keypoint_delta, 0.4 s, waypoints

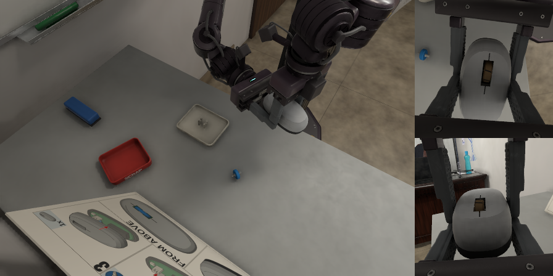R 163 464 348, 58 0 -81, -81 0 -58, 57. L 164 440 346, 0 100 -1, 80 0 60, 57. Camera 595, -1 85 53, 100 1 0

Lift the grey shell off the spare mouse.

R500500501492501494509501505 L500496500491499494507499506
